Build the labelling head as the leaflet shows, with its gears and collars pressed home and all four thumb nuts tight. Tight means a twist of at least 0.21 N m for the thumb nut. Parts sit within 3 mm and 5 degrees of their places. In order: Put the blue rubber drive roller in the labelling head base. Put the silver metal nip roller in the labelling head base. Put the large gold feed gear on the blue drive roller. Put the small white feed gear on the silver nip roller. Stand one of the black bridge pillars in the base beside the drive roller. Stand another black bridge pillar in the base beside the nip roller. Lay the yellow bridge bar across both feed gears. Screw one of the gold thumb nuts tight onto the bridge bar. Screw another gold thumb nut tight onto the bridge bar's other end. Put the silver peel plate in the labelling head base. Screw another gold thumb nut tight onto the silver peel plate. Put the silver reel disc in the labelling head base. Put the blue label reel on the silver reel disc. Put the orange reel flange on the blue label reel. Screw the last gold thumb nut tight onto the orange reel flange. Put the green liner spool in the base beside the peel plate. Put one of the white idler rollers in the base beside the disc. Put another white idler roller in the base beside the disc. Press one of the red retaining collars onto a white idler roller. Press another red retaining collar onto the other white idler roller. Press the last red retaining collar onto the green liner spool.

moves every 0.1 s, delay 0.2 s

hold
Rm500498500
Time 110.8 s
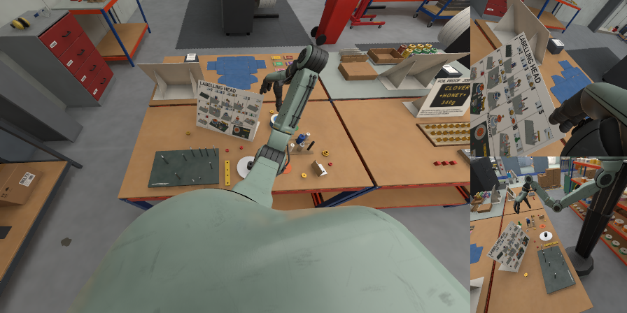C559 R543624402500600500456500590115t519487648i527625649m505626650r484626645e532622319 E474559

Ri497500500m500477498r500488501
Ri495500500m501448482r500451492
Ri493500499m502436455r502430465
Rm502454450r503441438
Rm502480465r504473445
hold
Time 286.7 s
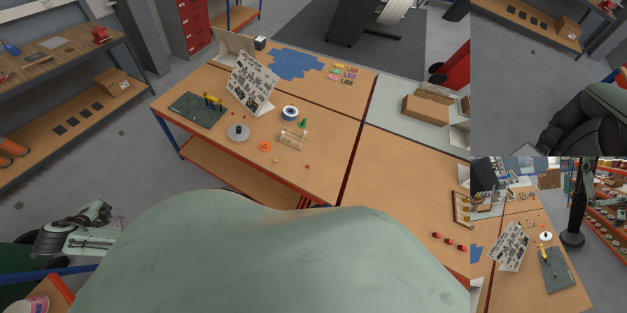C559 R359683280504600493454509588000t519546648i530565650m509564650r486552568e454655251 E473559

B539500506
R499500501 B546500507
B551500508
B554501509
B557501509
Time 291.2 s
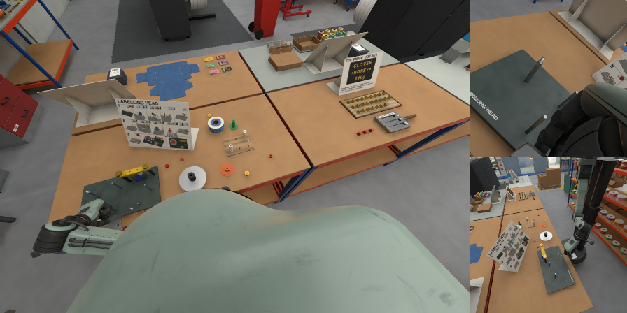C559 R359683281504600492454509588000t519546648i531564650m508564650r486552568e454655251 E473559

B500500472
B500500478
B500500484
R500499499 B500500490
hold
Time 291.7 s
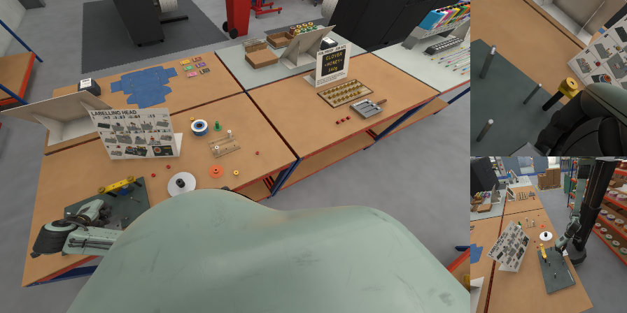C559 R359683280504600492454509588000t519546648i531564650m508564650r486552568e454655251 E473559

R500499499 B507500500
B516500500
B518500500
B512500501
hold
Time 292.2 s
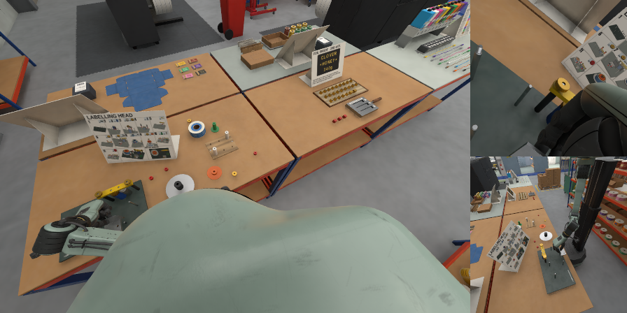C559 R359683281504600493454508588000t519546648i531564650m508564650r486552568e453655252 E473560

hold
hold
hold
hold
hold
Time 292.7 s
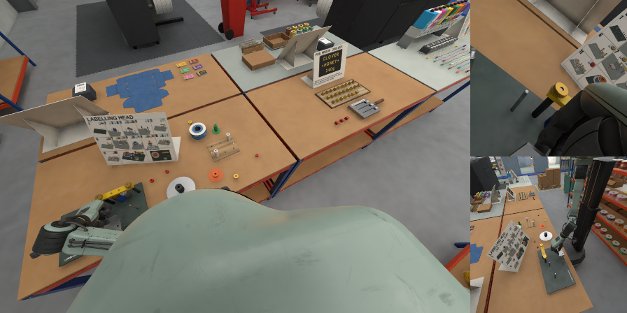C559 R359683281504600493454508588000t519546648i531564650m508564650r486552568e453655252 E473559

hold
hold
R501503500
R501508502
R501510502
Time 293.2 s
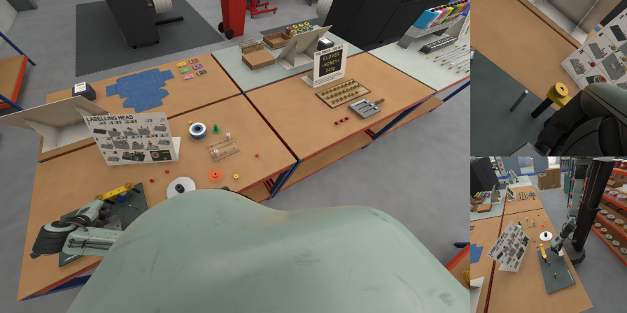C559 R359683280504600492454509588000t519546648i531564650m508564650r486552568e454655251 E474559

R501508501
R501505500
hold
hold
hold
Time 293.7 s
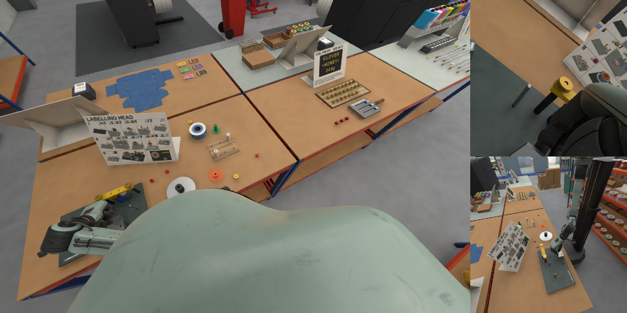C559 R359687281504600492454509588000t519546648i531564650m508564650r486552568e456655251 E474559

R500501500500499500500
R500503500500498500500
R500504500501498499500
R500505500
R499505500t502517494
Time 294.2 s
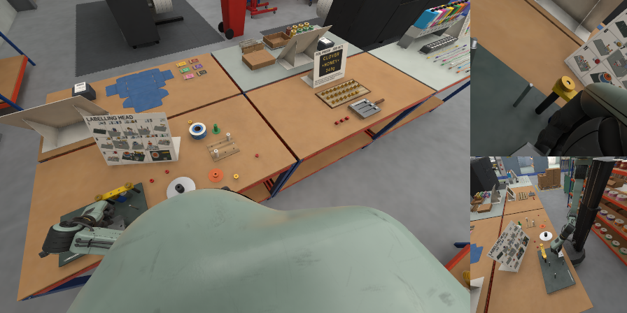C559 R359688281504600493453509588000t519546648i531564650m508564650r486552568e456656251 E474559

R500504500
R500503500
R500502500
R501501500
hold
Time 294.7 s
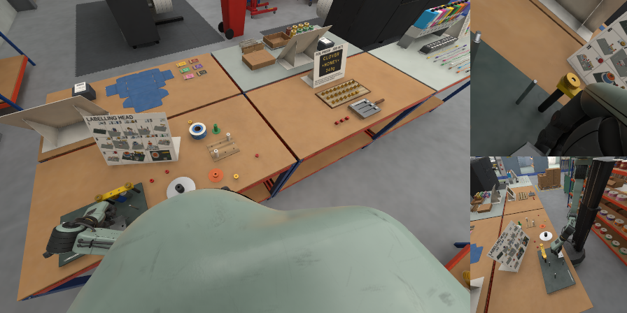C559 R359691281505600493452508587000t520546648i531565650m508564650r486552568e457656251 E474559

hold
hold
R500500501499499500500
R500501501
R500503500
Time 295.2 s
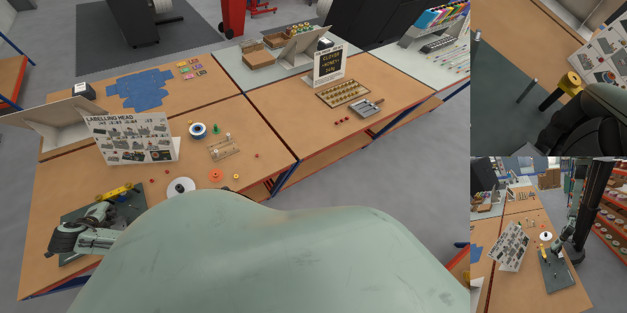C559 R359692281505600493452508587000t520546648i531565650m508564650r486552568e457656251 E474559

R500504500
R500506500
R501508500
R501506500
R500503500
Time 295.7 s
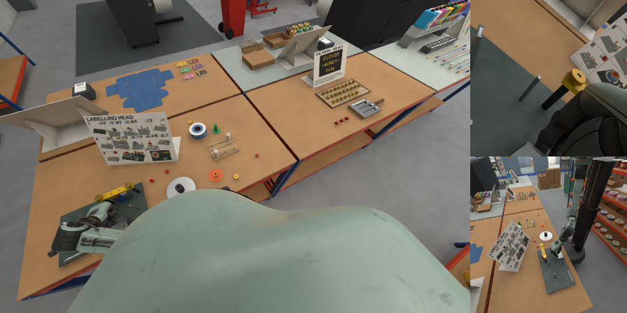C559 R359695281505600493451509587000t520546648i531565650m508564650r486552568e457656251 E474559

R500501500
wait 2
Rt501508497i499497499m500497499
Rt499500500i500499500m500499500
R500498500t500499500i500501500m500501500
R500497500
R500493500t500500499i500501500m500501500
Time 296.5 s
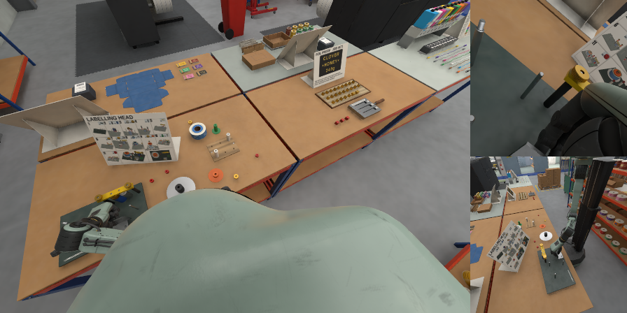C559 R359696281505600493451509587001t520545648i531565650m508564650r486552568e458656251 E474559

R501488500t500499500i500502500m500501500
R501486500t500496500i500505500m500505500r500500501
R500488500t500494501i500506500m500507500r500498505
R500493500t500496500i500505500r500499506
R500498500t500499500r500499506
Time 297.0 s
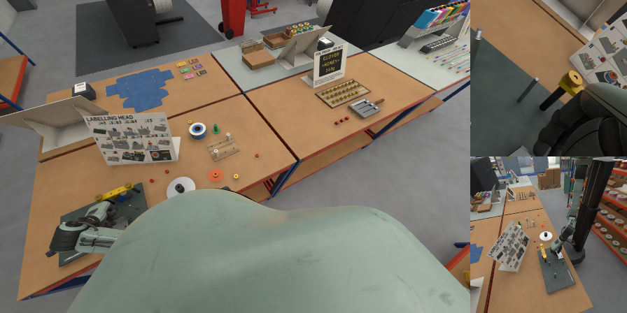C559 R359692281505600493451509587006t520542648i531568650m508567650r486552568e457656251 E474559

Rr500499506
Rr500498505
R500498500t500499500i500502500m500502499r500499504
R502492501t500495500i500505500m500505499
R506486504t500492500i500508500m500509500
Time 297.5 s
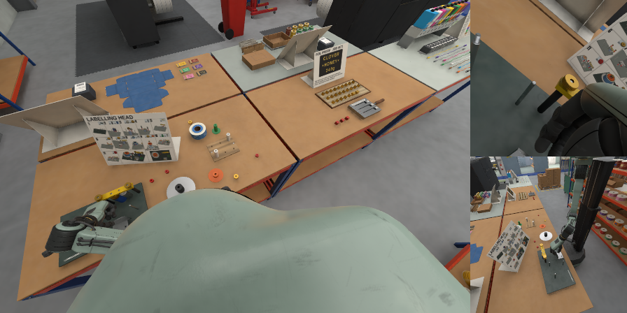C559 R359690281505600493451509587014t520539648i531573650m508573650r487549577e456656251 E474559

R518482512t500491500i500509500m500509500
R532482520501500500500
R545488528m500503500
R554496533
R558500535501501500500
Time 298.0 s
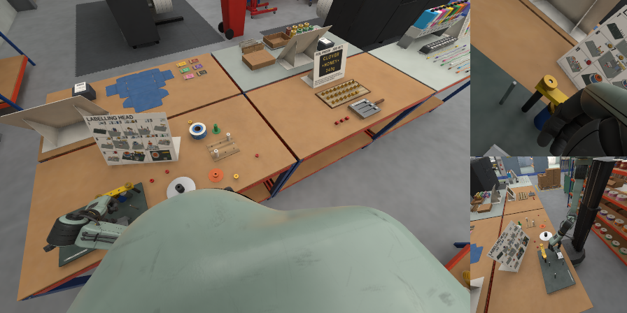C559 R367682286505600493451508587034t519530648i531583650m508583649r487549579e461657252 E474559

R558501535
R557501536501500500500
R556501535501500500500
R554501533501501500500
R552501531
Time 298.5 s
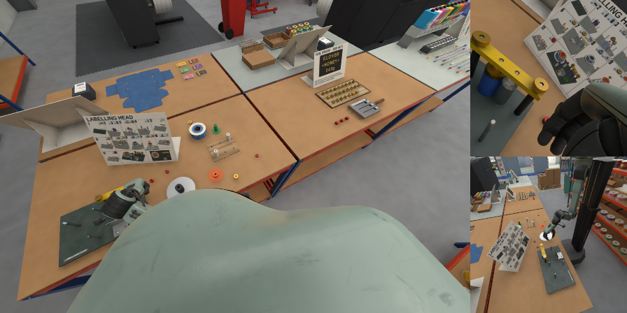C559 R398681305503600494451507587036t519529648i531584650m508584650r487549579e483663252 E474559

R549501529502500500500
R546500528
R545500528
R545501527501501500500
R545501525
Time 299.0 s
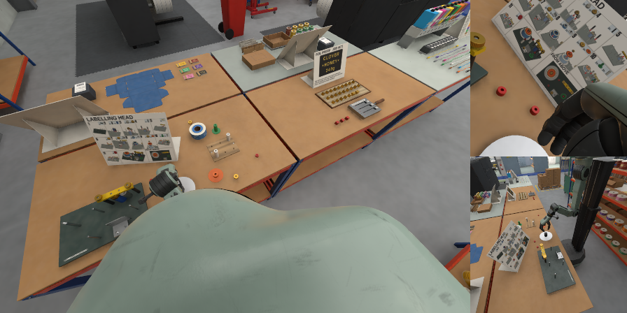C559 R427681322502600496451505587036t519529648i531584650m508584650r487549579e496664245 E474559

R546501524502501499500
R546500522
R546500520501501500500
R547501518
R549501516
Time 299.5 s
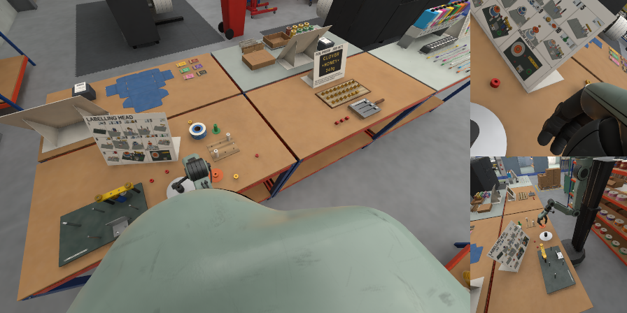C559 R452682336501600497452503588036t519529648i531584650m508584650r487549579e497663242 E474559

R550500512501500499500
R550501507
R550503502501501499500
R549511499
R547522498500500500500
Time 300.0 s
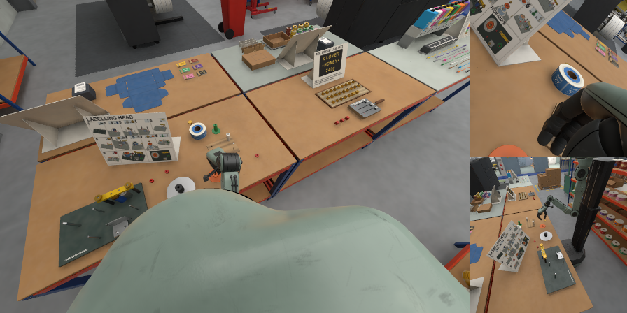C559 R480682343500600499452501588036t519529648i531584650m508584650r487549579e495663243 E474559

R536534498
R523543499
R511537499501501499500
R503524499
R500512499
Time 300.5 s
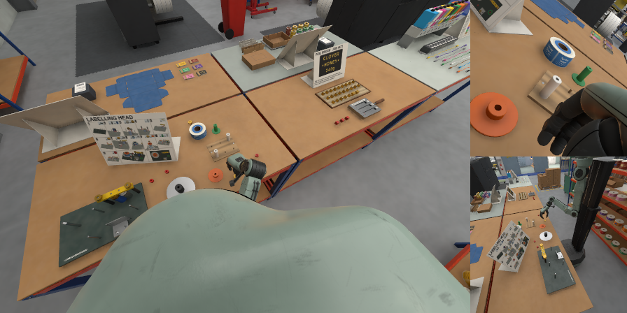C559 R502696342498600499452500588036t519529648i531584650m508584650r487549579e493663241 E473559

R499505500500500499500
hold
hold
hold
R500504501
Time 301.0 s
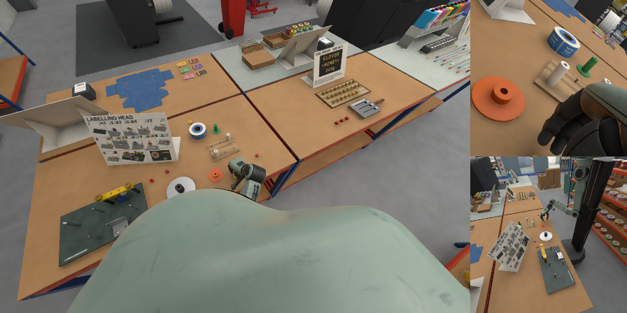C559 R503703342499600500453500588036t519529648i531584650m508584650r487549579e493663239 E474559

R500509501
R500511501
R500511500t500502500i500498500m500499500
R500507500t500505500i500495500m500495500
hold
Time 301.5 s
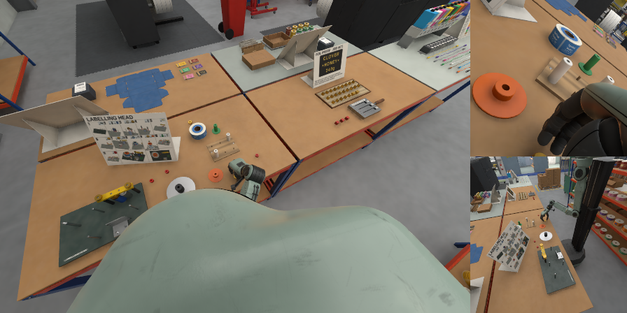C559 R503707343499600500453500588036t519529648i531584650m508584650r487549579e492663239 E474559

R500501500t500504500i500495500m500495500
Rt500503500i500495500m500495500
R500501500t500503500i500495500m500495500
Rt500500499i499499500m499500500
Rt500505499i499498499m500499499r500500499
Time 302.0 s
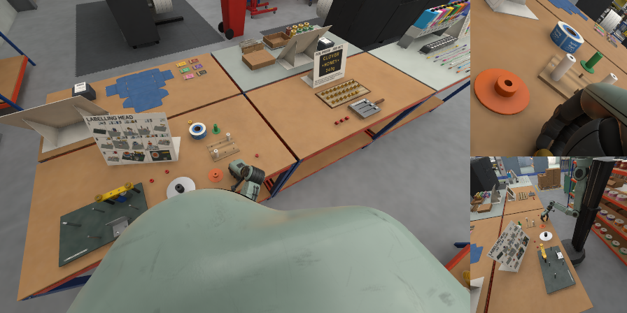C559 R503709343499600500453500588025t520534649i531577650m508578650r487549579e492663238 E474559

Rt501510497i499496498m500497498r500500496
Rt501509499i499496499
R500498500r500500496
R500495500r500500497
R500492500r500500497
R500489500500499500500t500508498i500495499r500501497
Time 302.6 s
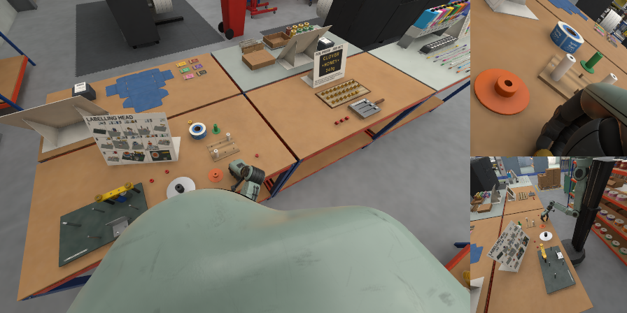C559 R503708342499600500453500588023t520535649i530577650m508577649r487549575e492663238 E474559

R498482499500497500500
R494476497500494500500t501509497i499495498m500496498r500501497
R483471491500490500500t501511497i499494498m500495498r500501497
R470470485500487500500r500501497
R457475478499483500500r500501498
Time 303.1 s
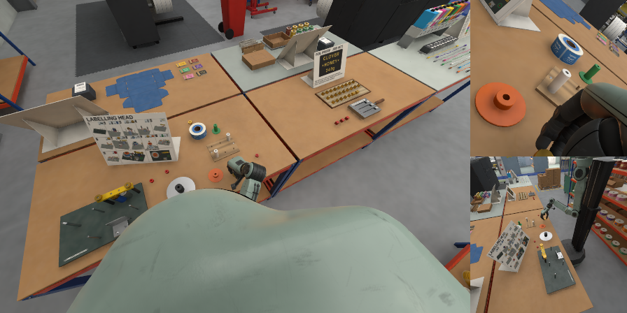C559 R501699341500600501447499585022t519535648i531576650m508577649r486550570e493663240 E474559

R449482473499480500500r500501499
R446489472499478501500
R445494471499476501500
R445497471500476501500
R446499472499475502500
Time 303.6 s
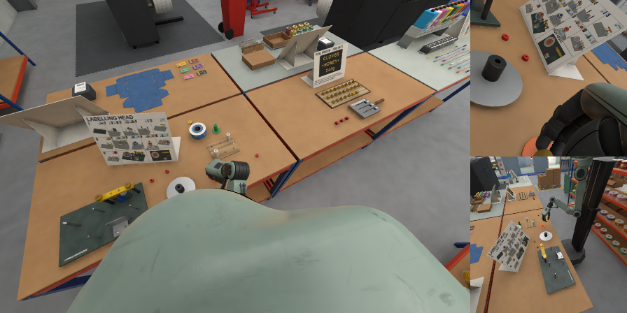C559 R475688328501600500420501560022t519535648i531576650m508577649r486551568e494663235 E474559

R446500472499474502500
R446501472499474502500
R447501472499474501500
R447500473499473501500
R446499472499473502500
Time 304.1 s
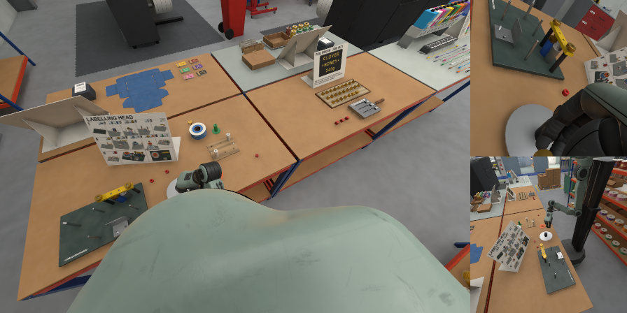C559 R445688313501600500401501516022t519535648i531576650m508577649r486551568e498663236 E474559

R446500472499473502500
R446500472499473502500
R445500471499473502500
R444500471499474501500
R443500471499474501500
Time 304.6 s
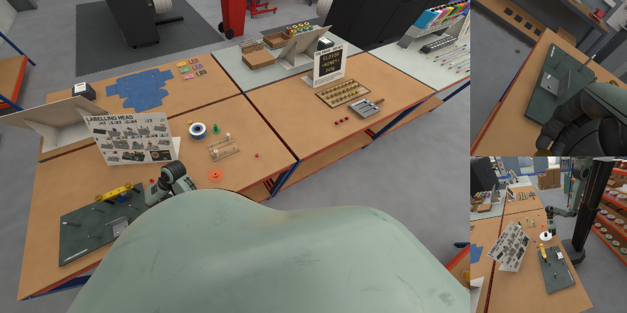C559 R415687297501600501406501465022t519535648i531576650m508577649r486551568e492663250 E474559

R443500471498475502500
R444500470498476502500
R444502470499478501500
R444505470499479501500
R449509473499482501500
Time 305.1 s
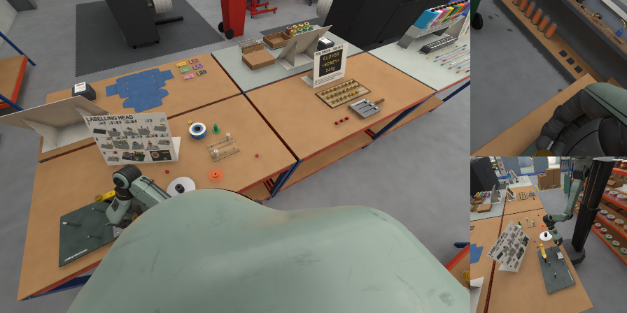C559 R384688281501600500434501425022t519535648i531576650m508577649r486551568e471659263 E474559

R456513477500486502500
R469514484500490502500
R484513491499494501500
R494509497499497501500
R498505499
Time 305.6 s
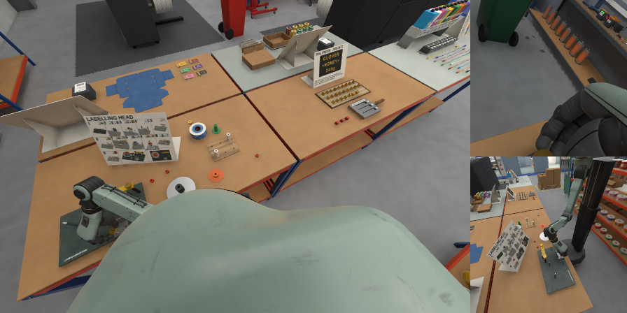C559 R361694270501600500457501410022t519535648i531576650m508577649r486551568e448650266 E474559

hold
R500500500500500501500
hold
hold
R501502501
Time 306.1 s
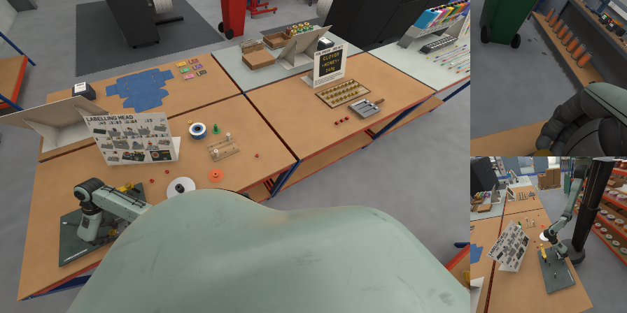C559 R360696269500600499459500409022t519535648i531576650m508577649r486551568e447649267 E474559

R502505501
R502506501
R501506500
R500505500
R500503500
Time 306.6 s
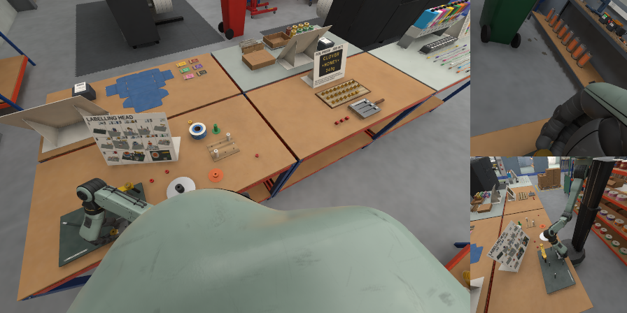C559 R361698270500600499459499409022t519535648i531576650m508577649r486551568e447649267 E474559

R500501500
Rt502511497m499495499
hold
hold
R500501500500500499500
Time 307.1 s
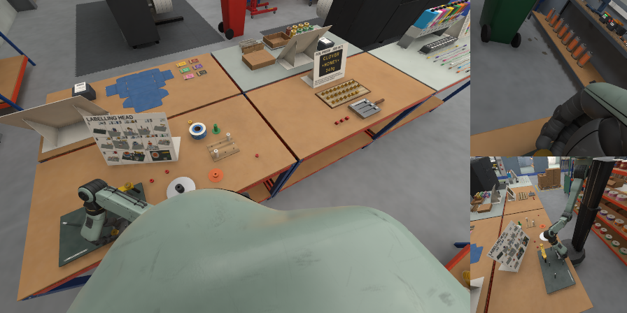C559 R361700270500600499458499409022t519535648i531576650m508577649r486551568e447649266 E474559

R500503500
R500503500500500498500
R500503500
hold
R500500500t501508498i499495499m500497499
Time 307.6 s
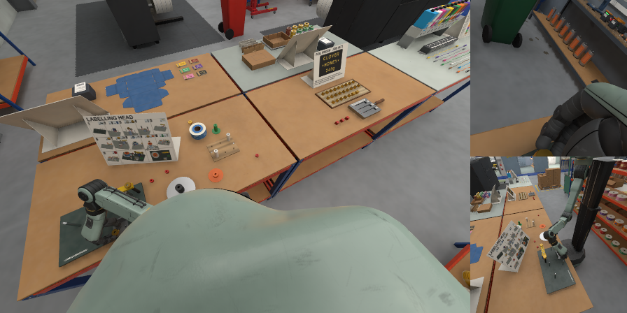C559 R361701270502600499458500409022t520536648i531576650m508577650r486551568e447649267 E474559

R500500498499500502500t500503500i500498500m500499500
R498499495497500504500t500499500i500501500m500501500
R497499492
R496500489t500502499i500503500m500502500
R499501487t500504499m500502500
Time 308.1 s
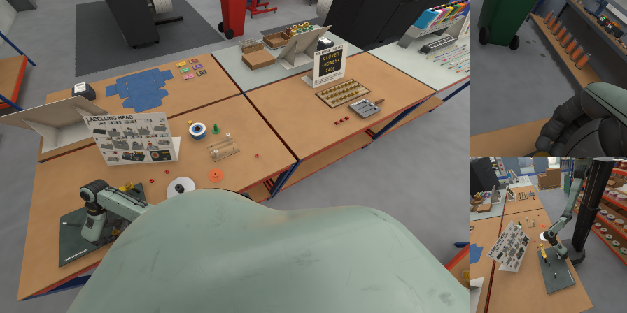C559 R360701268499600497458497409027t520530649i531576650m508577650r486551568e447649266 E474559

R502501487t501506499i500504500m500504500
R504501486t502507498i500507500m500506500r500499503
R502501485t502511498i500506500r500498507
R497501485t501513498r500497508
R491501487t498515498r500498508
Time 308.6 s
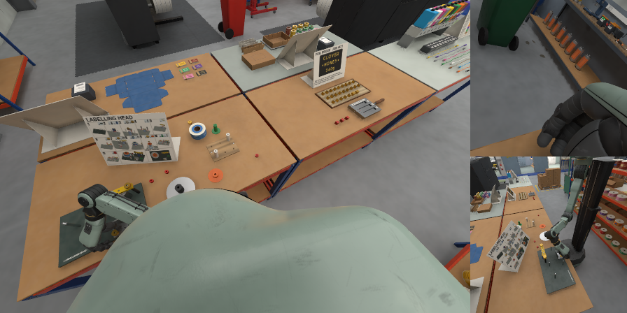C559 R361701263499600497458497409045t520518649i531583650m508582650r487551569e449651264 E474559

R486501493t495515498
R484500500t493510498m501501500r500500503
R486500506500499501500t490505499
R491500511t492498500r500500501
R496500513t495494501
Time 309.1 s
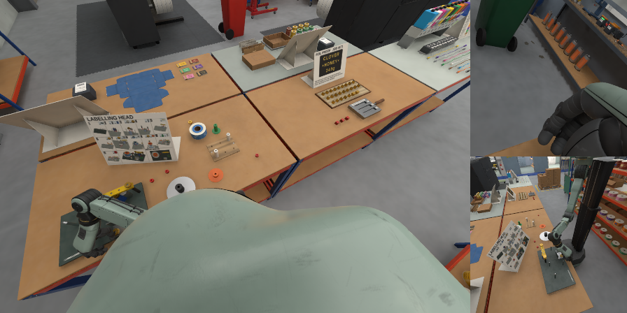C559 R356701260499600497458497409028t522537646i531585650m508585650r487548579e446649263 E473559

R500500514t496490502
R505501513t499487503
R509501510t502484504
R512502505t505483504
R514503500t509485503
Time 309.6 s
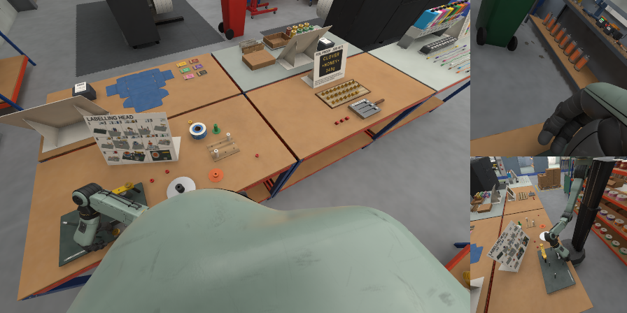C559 R355701265498600497459496409029t512537646i531585650m509585650r486548580e444647266 E474559

R513503495t512490502
R510501492t513498501
R506501490t510504500
R502500488t506507499
R498500488t502510499
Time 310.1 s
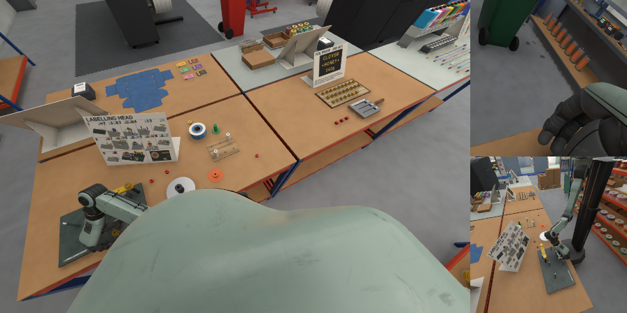C559 R360701264499600497459497409050t521516650i531585650m509585650r486548580e448650265 E474559

R493500490t498511499
R489500494t496510499
R486500499t494509499
R486500506t492506499
R488500511t490502500
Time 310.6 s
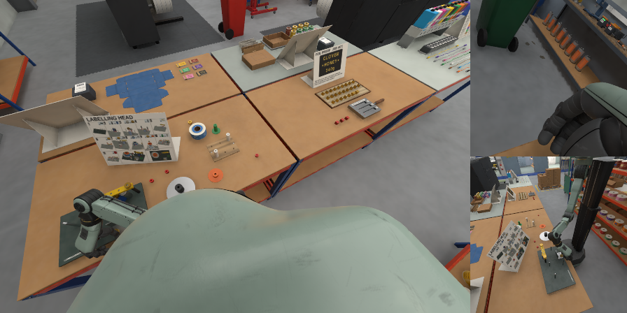C559 R358701259499600497458497409039t531526649i531585650m509585650r486548580e447650263 E474559

R493500515t487496500
R499501516t486490501
R505502515t488485502
R509501513t493481503
R512502507t500480503
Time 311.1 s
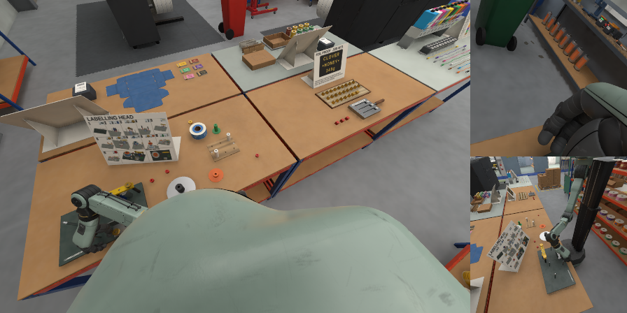C559 R354701264499600497459496409024t515541645i531585650m509585650r486548580e444647266 E474559

R512502500t504485502
R508501498t508492502
R503500499t509499501
Rt508503501
Rt506506500
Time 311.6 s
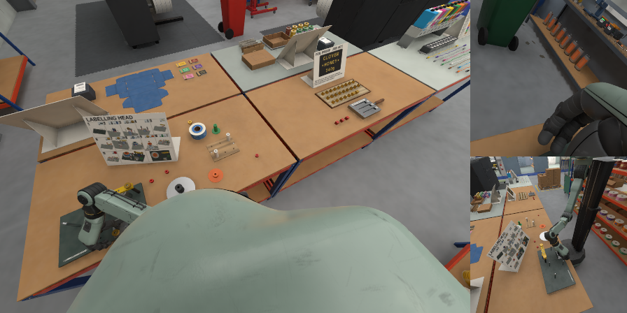C559 R358701265498600497459497409049t514517649i531585650m509585650r486548580e447649265 E474559

Rt505508500
Rt504509500
Rt504510500
Rt504511499
Rt504513499
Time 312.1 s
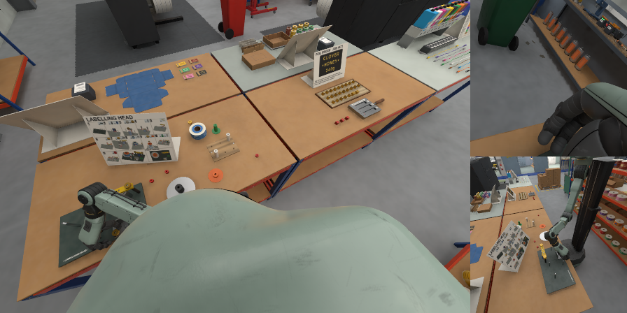C559 R359701266499600497459497409047t519519650i531585650m509585650r486548580e447649265 E474559

Rt503514498
R500500497t503515498
R500500496t503516498
R503500494t502516497
R505500491500499500500t502517497
